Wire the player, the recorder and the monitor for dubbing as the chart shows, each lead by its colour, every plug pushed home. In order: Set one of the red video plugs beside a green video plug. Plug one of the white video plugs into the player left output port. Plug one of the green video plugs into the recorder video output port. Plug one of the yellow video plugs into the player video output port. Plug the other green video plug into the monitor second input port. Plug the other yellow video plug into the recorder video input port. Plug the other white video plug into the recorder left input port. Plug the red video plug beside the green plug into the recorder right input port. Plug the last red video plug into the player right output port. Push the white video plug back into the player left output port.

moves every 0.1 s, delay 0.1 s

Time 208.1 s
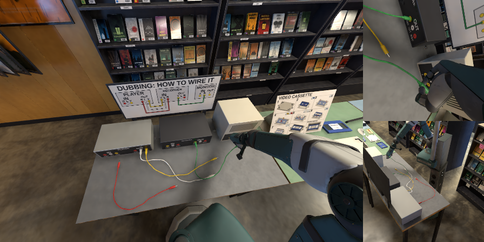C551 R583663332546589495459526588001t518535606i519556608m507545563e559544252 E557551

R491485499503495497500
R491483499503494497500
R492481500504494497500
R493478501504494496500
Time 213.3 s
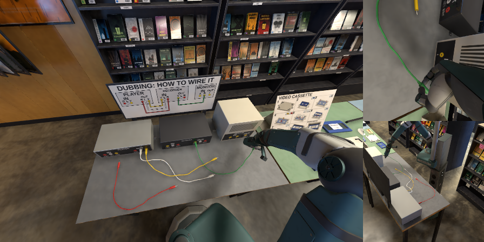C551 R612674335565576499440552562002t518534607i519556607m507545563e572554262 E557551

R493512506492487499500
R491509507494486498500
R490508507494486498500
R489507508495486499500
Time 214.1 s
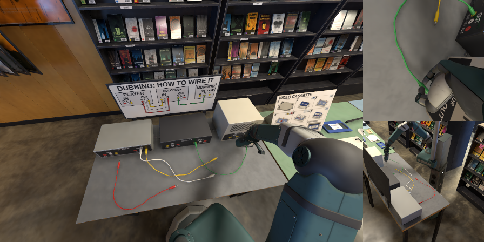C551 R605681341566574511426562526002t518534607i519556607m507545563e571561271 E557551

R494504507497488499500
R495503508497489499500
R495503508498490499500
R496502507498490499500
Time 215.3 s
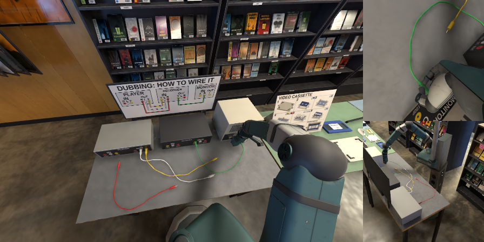C551 R600684349562572531427567490001t518534606i519556607m507545563e569566277 E557551

R499501504499494499500
hold
hold
hold
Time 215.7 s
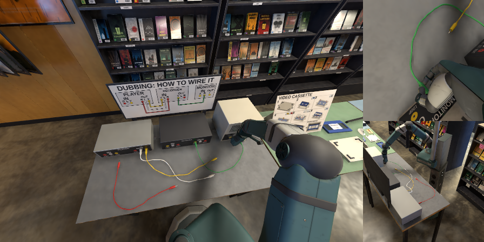C551 R600684351561572534428568485001t518534606i519556607m507545563e569567278 E557551

R499499501501500500500
R498498501502501500500
R497498503502501500500
R497499504502501500500
R498500505502500500500
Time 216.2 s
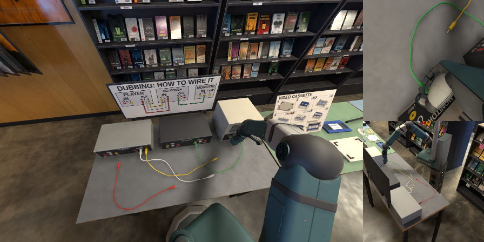C551 R599684351561571535428568487001t518534606i519556607m507545563e568567277 E557551

hold
R500500502
hold
hold
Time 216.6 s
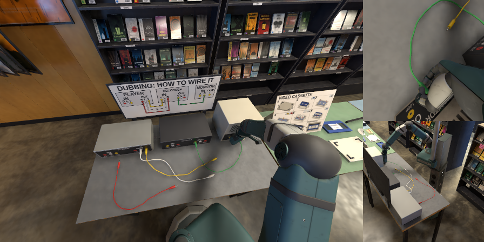C551 R598684353562570536428569488001t518534606i519556607m507545563e568567278 E557551

hold
Rt500506497i501494497
hold
R500500501
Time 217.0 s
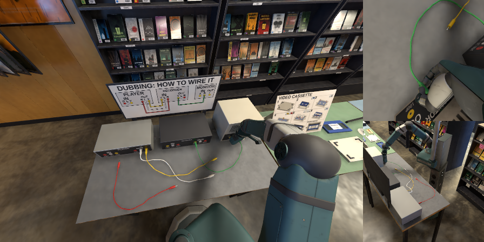C551 R598684353562570536428569488001t518534606i519556608m507545563e568567278 E557551

hold
R500500502
hold
R500499502
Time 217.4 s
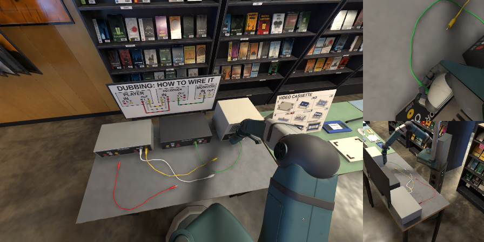C551 R598684353561570536428569488001t518535606i519556608m507545563e568568278 E557551

R500499503
hold
hold
hold
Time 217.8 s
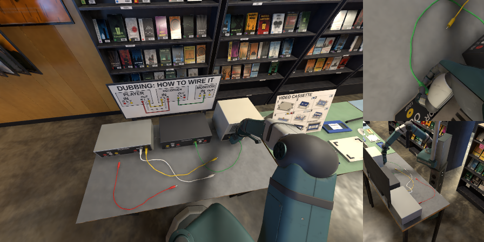C551 R598684354561570536428569488001t518535606i519556608m507545563e568568278 E557551

R500499501500499500500t500506498i501493496
R500499502501499499500
R500498502502498499500
R500498502502498499500t500507497
R500498502502497499500
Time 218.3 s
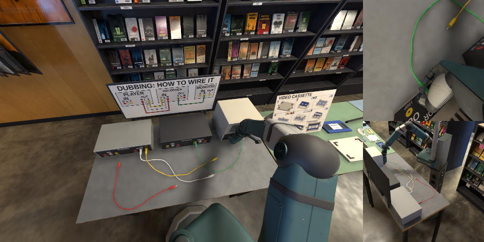C551 R598683354561569538429569488001t518535606i519556608m507545563e568568278 E557551

R499499502503497498500
R499499502504497498500
R499499502503497498500
R500499503503497498500
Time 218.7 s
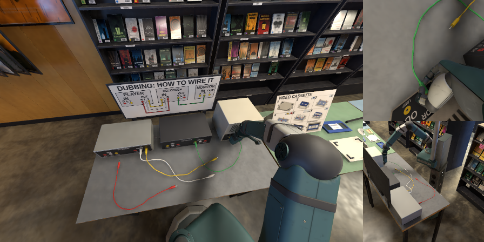C551 R598683355561566543431571488001t518535606i519556608m507545563e567567277 E557551

R500499504
R500499504502499499500
R500499504502499499500
hold
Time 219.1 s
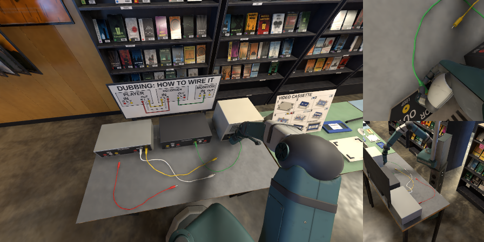C551 R598683356561564547433573488001t519535606i519556608m507545563e567566277 E557551

R500500502
R500500502500499500500
hold
hold
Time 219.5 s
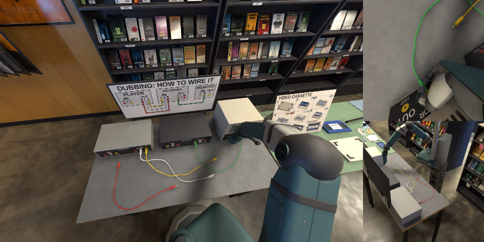C551 R598683356561564548433573488001t519535606i519556608m507545563e567566277 E557551

R500499501t499505499i501494497
Rt500502500i501498499
Rt500499500i500501500
Rt500496501i500503500
Rt500496500i499503500
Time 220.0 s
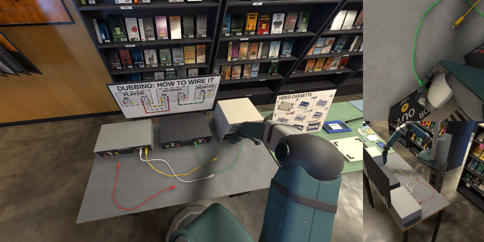C551 R598683356561563548433573488002t519534607i519557608m507545563e567566277 E557551

hold
R501500499t500501499i500503499m500499502
Rt499501500i500502500m500499506
Rt499501500
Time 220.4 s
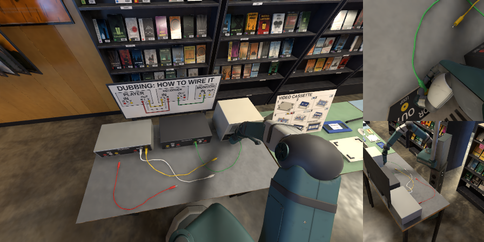C551 R598683357561563548433573488007t519531606i518560608m507545563e567566277 E557551

Rm500500506
R500500499501500500500m500500505
R500500498502499499500m500499505
R500500496504498498500
